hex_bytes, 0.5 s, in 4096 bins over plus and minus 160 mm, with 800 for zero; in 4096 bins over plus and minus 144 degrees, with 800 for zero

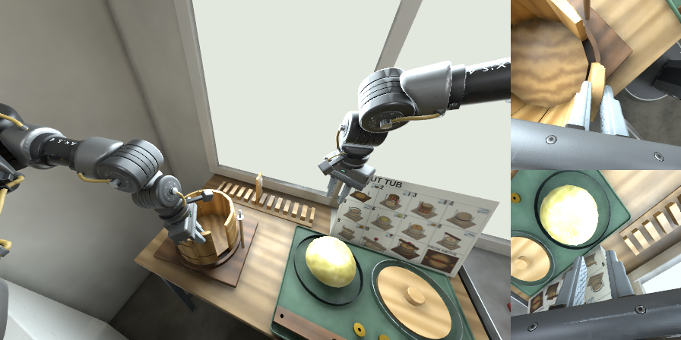R 235 367 344, 1 100 -1, -65 1 76, 25. L -164 474 278, 25 97 5, 22 0 -98, 12. Base. Camera 682, 0 62 79, 100 0 0

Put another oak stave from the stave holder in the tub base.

800800800800800800C5C7B67CD870800800800FFD800800800
